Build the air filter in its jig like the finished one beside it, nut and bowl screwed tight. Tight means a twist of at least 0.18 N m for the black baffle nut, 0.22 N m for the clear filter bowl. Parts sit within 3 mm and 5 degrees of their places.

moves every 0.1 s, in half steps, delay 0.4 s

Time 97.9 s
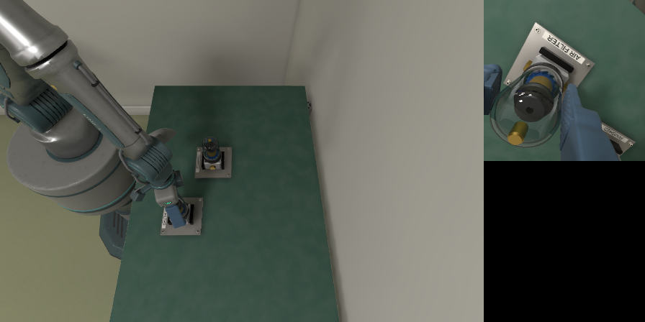C562 R448692318500600501451499587071e408545341

R499496497499488502500
hold
hold
R496498503
hold
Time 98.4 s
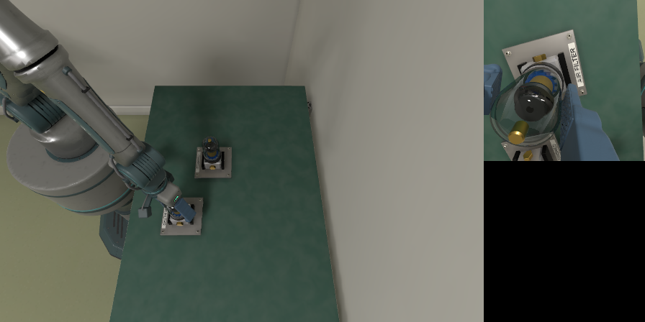C562 R446692315499600501414499551071e406545340

R499498502498500499483
R501498498
R503498502500516500500
R501500510502540501500
R506500515500568500492
R514502517501592498500
R517502514501606498500
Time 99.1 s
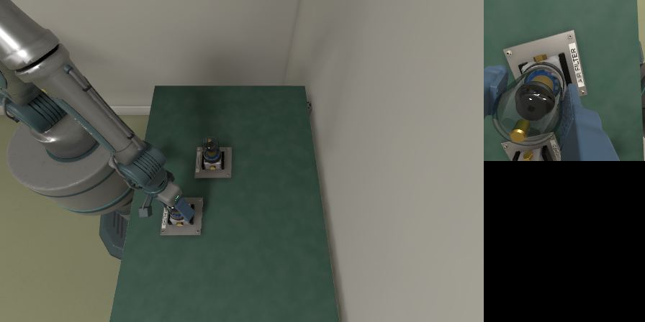C562 R447691315499600500415499552059e407545340

R520502509501610498504
R523502504501610498500
R523500499501608498500
R524500493499608497500
R522498489499610497500
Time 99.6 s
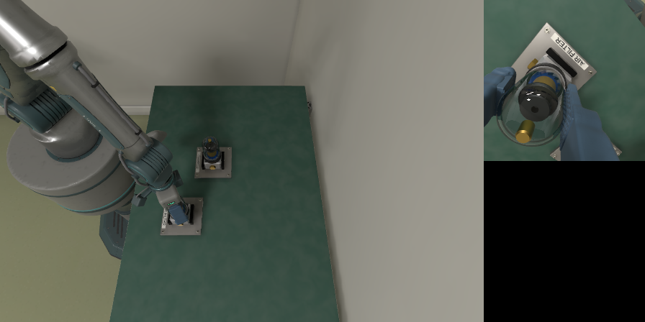C562 R451692318499600500474499597058e409545341

R519498486499610497500
R515498481497608496500
R510498478497608498500
R506498476497608498500
R500498475497608498500
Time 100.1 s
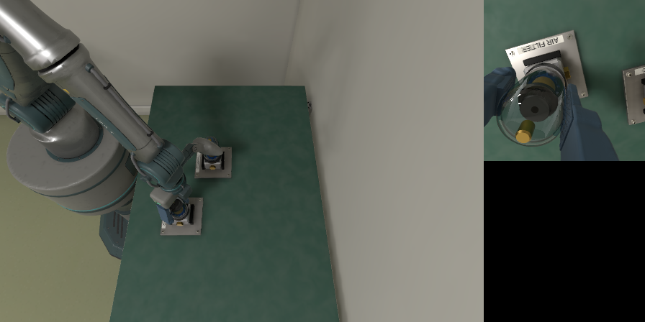C562 R458692316500600501576499565058e412547340

R496498475498608499500
R490498476497608501500
R485498478497608501500
R480498482497608501500
R477498485497606501500
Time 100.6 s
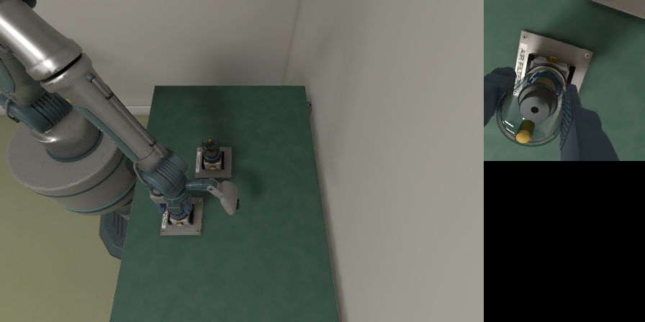C562 R459692309501600501595499470058e413548337

R474498490497606501500
R471498495499608502500
R473498499499598502500
R477500501499580502500
R483500502499554502500
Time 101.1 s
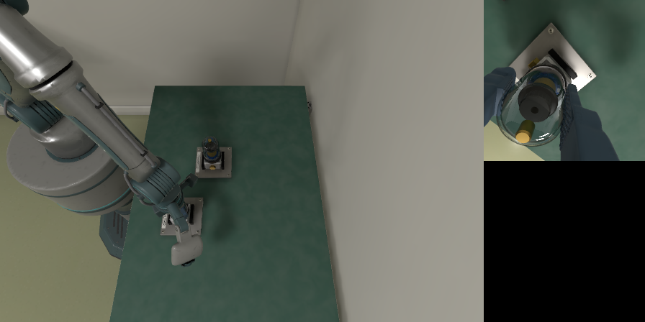C562 R455692305501600500534499406058e410548335

R488500500499524502500
hold
hold
R494498499499498502515
R495498497499498502513
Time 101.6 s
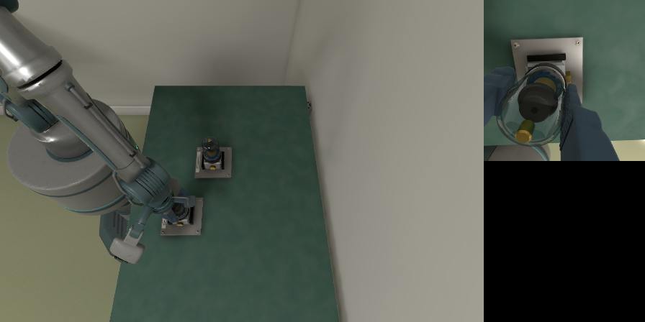C562 R451692305501600499463499407058e408547335

R496498495499496502500
R497498496499490502500
R504500497500470500500
R510500499500448500500
R519498499500422500500
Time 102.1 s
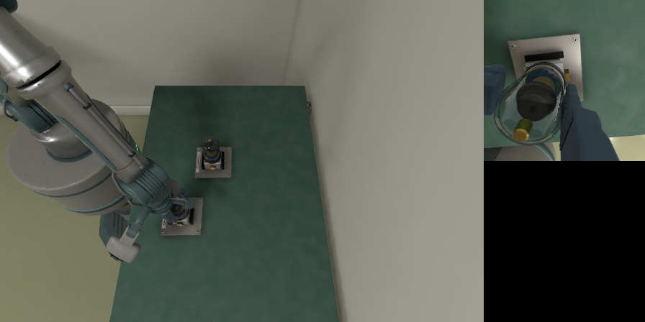C562 R450692304500600499463499407071e408547335

R526498503500402500500
R526498510500394500500
R525498516498392499500
R521496521499392497500
R517496523501392498500
